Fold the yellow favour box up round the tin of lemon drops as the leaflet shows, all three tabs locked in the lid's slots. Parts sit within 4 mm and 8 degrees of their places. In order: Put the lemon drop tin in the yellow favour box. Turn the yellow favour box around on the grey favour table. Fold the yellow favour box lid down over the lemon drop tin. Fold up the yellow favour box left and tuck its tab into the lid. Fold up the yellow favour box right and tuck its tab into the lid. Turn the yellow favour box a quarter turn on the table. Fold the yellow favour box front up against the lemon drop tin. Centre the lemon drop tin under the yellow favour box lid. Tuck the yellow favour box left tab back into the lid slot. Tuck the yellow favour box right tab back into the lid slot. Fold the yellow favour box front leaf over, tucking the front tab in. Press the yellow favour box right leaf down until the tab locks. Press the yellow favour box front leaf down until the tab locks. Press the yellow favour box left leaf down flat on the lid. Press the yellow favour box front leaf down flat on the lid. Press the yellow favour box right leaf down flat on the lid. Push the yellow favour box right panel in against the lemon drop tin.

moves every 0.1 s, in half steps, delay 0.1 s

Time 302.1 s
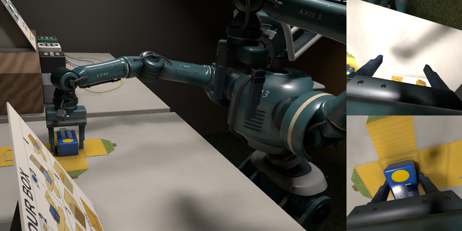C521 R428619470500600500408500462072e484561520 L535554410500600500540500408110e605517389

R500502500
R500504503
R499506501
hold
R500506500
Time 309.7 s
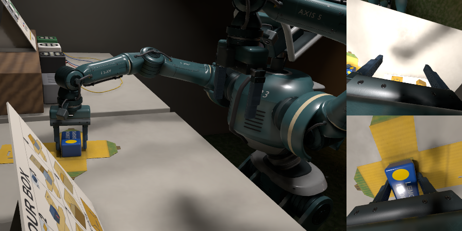C521 R432618469500600500404500472075e484558523 L535554410500600500540500408110e605517389

hold
hold
R497500503500500500503
R496498507500500500512
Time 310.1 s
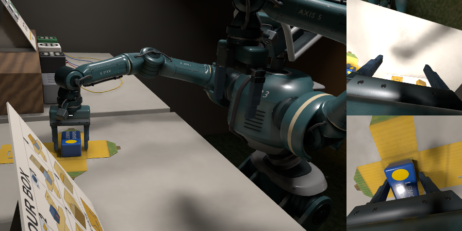C521 R432618469500600500404500472077e484558523 L535554410500600500540500408110e605517389

R494498513
R493496520500500500511
R491498532
R487498542
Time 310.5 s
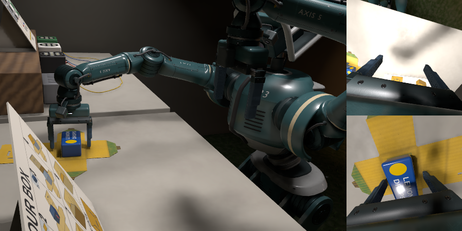C521 R430617473500600500404500472098e483558525 L535554410500600500540500408110e605517389

R485500553
R481500561
R485502559
R489502549e498488538
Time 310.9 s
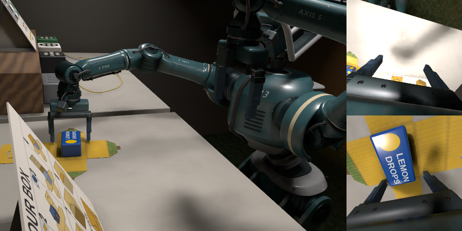C521 R427617484500600500404500472098e481557534 L535554410500600500540500408110e605517389

R494502534500500500504
R493502520
R496504510
R497502503500500500497
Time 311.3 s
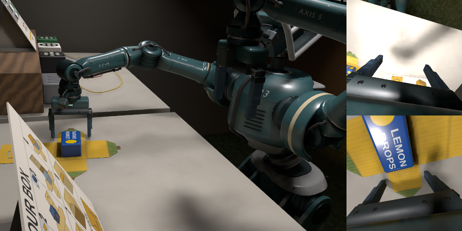C521 R425618490500600500404500472102e481555540 L535554410500600500540500408110e605517389

hold
hold
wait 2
R500504500
R500508500
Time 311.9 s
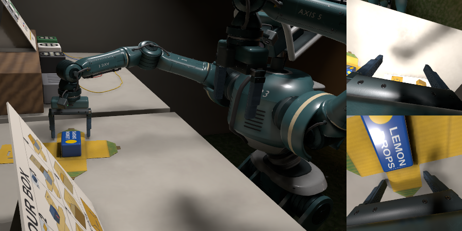C521 R425618490500600500404500472099e481555540 L535554410500600500540500408110e605517389

R500510500500500500503
R499508499
R499504499500500500496
hold
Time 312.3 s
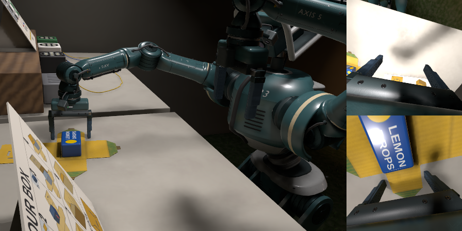C521 R425620490500600500404500473102e481556540 L535554410500600500540500408110e605517389

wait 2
R500502500
R500504500
hold
R500504500500500500503
R500504500500500500503
R500504500500500500503
R500504500500500500503
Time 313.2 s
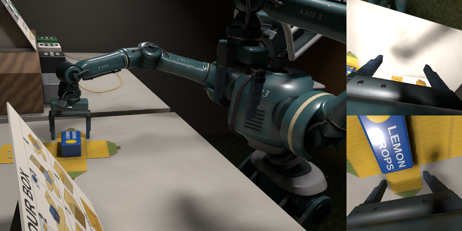C521 R425620490500600500404500472097e481556540 L535554410500600500540500408110e605517389

R500504500500500500503
R500504500500500500496
hold
hold
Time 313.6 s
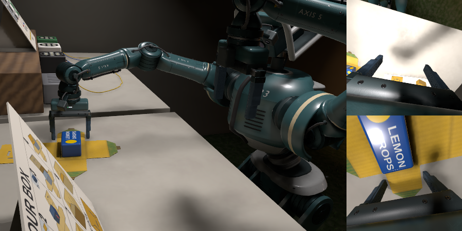C521 R425620490500600500404500472096e481556540 L535554410500600500540500408110e605517389

R500504500500500500497
hold
hold
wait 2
R500504500500500500497
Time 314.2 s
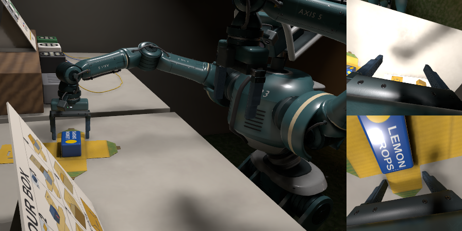C521 R425620490500600500404500472093e481556540 L535554410500600500540500408110e605517389

hold
R500504500500500500497
hold
R500504500500500500497
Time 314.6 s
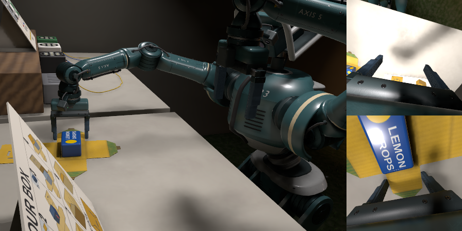C521 R425620490500600500404500472087e481556540 L535554410500600500540500408110e605517389

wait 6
R501504501500502500500
R506504502500506500500
R513502503500512500500
R520502504500518500500
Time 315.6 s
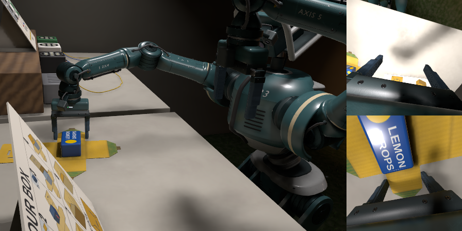C521 R426620490500600500403500475086e481556540 L535554410500600500540500408110e605517389

R527500503500524500500
R533500502500530500500
R537500501500532500500
R537500501500532500500
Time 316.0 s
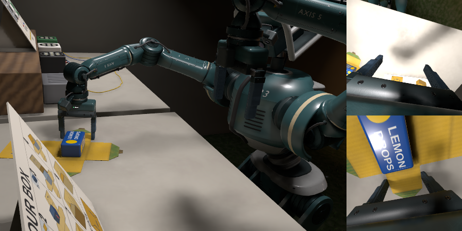C521 R431620491500600500400500493086e481553545 L535554410500600500540500408110e605517389

R537500498500530500500
R537500495500532500500
R539500492499532499500
R541502490499532499500
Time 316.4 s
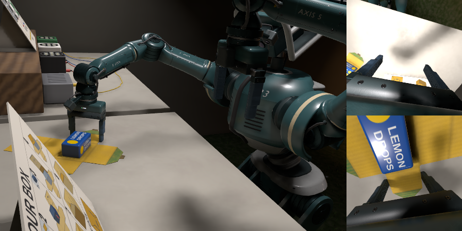C521 R440620490500600500402500519086e483549550 L535554410500600500540500408110e605517389

R538500491500530500500e504496511
R535500491500530500500
R533502489500530500500
R533502489500530500500
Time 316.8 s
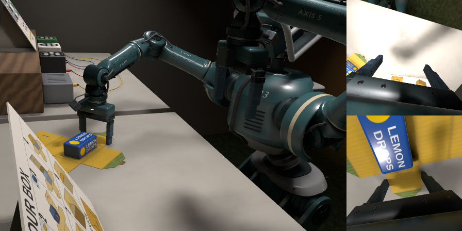C521 R447620488500600500407500537086e484548552 L535554410500600500540500408110e605517389

R524502491500520500500
R510502495
hold
hold
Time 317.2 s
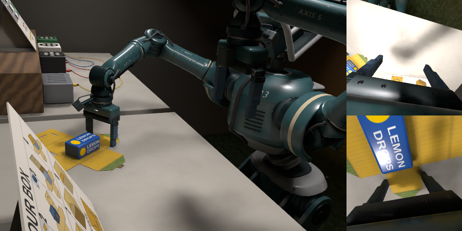C521 R450620487500600500412500548086e484546552 L535554410500600500540500408110e605517389

R514502494500512500500
R526502489500524500500
R536502484500530500500
R533502484500530500500
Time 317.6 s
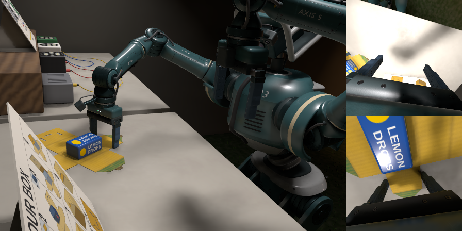C521 R454620486500600500418500558086e485545552 L535554410500600500540500408110e605517389

R532502483500530500500
R530502481500532500500
R530502478500532500500
R528502477500530500500
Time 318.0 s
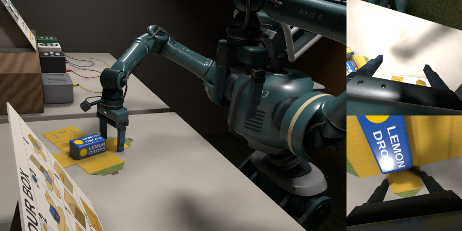C521 R460620482500600500433500575086e486542550 L535554410500600500540500408110e605517389

R526502477500530500500
R525502474500532500500
R524502473500532500500
R523502475500530500500
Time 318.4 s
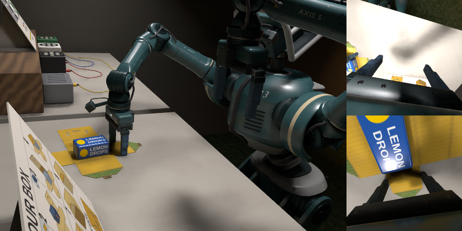C521 R466620477500600500452500588086e487540546 L535554410500600500540500408110e605517389

R523502475500530500500
R522502472500530500500
R521500470500530500500e509486468
R518500471500532500500
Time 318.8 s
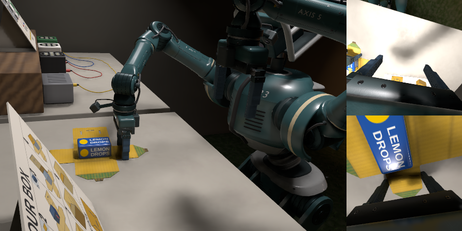C521 R471620471500600500475500597086e488537539 L535554410500600500540500408110e605517389

R515500474500532500500
R513500474500530500500
R511500472500530500500
R511500472500532500500
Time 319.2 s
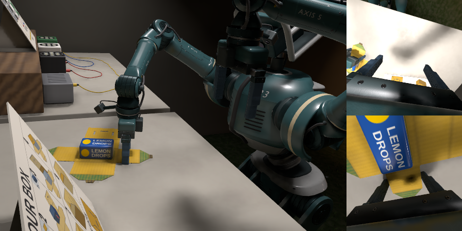C521 R474620466500600500495500600086e490536535 L535554410500600500540500408110e605517389

R510500471500532500500e504502474
R508500470500530500500e499512477
R505502470500530500500
R502500470500530500500
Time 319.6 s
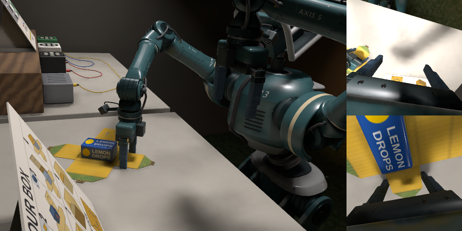C521 R475620460500600500520500598086e491537528 L535554410500600500540500408110e605517389

R502500470500530500500
R502500470500532500500
R501500472500532500500
R500500473500530500500
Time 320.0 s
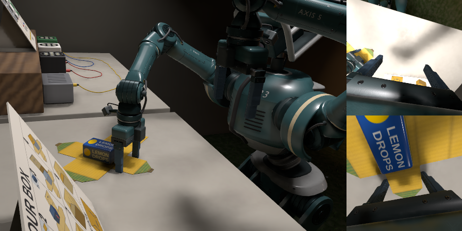C521 R476619453500600500542500591086e492537522 L535554410500600500540500408110e605517389

R500502473500530500500
R498500472500532500500
R497500470500532500500
R493500472500530500500
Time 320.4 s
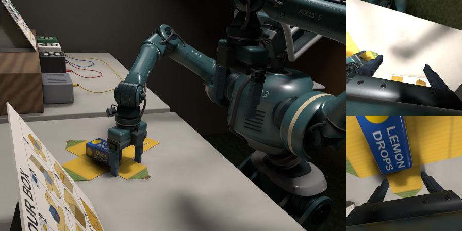C521 R476620449500600500559500581086e494538517 L535554410500600500540500408110e605517389

R493500475500530500500e501514477
R491500476500530500500e496520483
R490500478500532500500
R490502478500532500500
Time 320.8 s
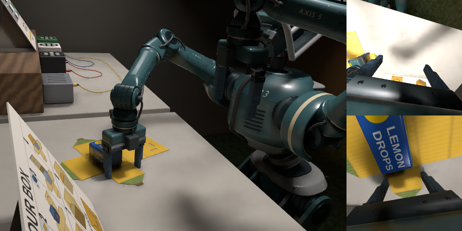C521 R474620443500600500575500566086e494541513 L535554410500600500540500408110e605517389

R490502478500530500500
R489502479500530500500
R492502482500526500500e500518484
R495502488500522500500
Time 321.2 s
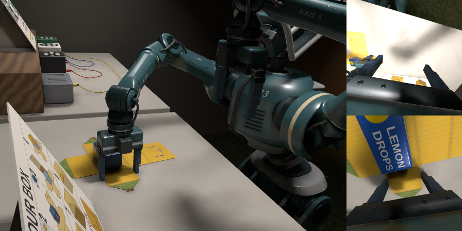C521 R472620439500600500588500547086e496544508 L535554410500600500540500408110e605517389

R497502492500514500500e496516496
R497502495500508500500
R499502499500504500500
R499502499
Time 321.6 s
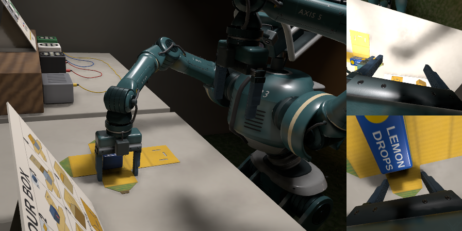C521 R471620438500600500592500539086e495547507 L535554410500600500540500408110e605517389

hold
hold
B499500500
B494500500
B484500500
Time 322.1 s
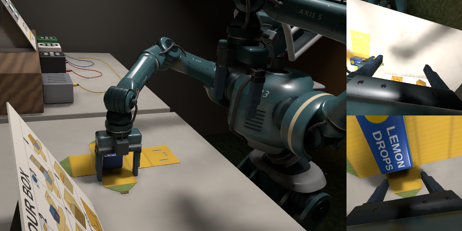C521 R471620437500600500592500538086e495547506 L535554410500600500540500408110e605517389

B472500500
B461500500
B451500500
R504502501 B443500500
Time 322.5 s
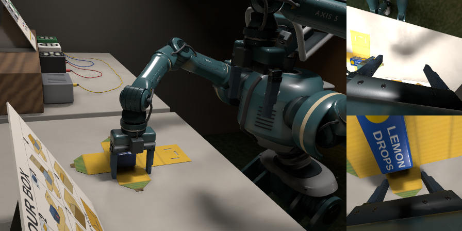C521 R483620442500600500592500538086e505547510 L546554415500600500540500408110e614517393

B437500499
B433500499
B431500500
B431500500
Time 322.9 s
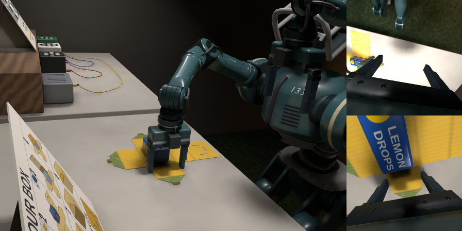C521 R507620453500600500592500538086e528547521 L571554425500600500540500408110e637517403

B433500500
B437500499
B442500500
B449500500
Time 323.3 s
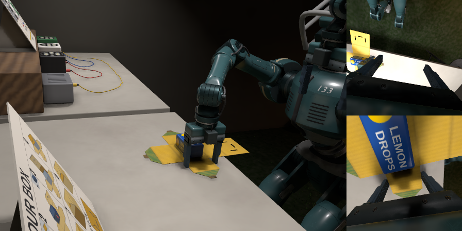C521 R533619464500600500592501538086e554547532 L596554436500600500540500408110e663517414

B459500500
B469500500
B481500500
B492500500
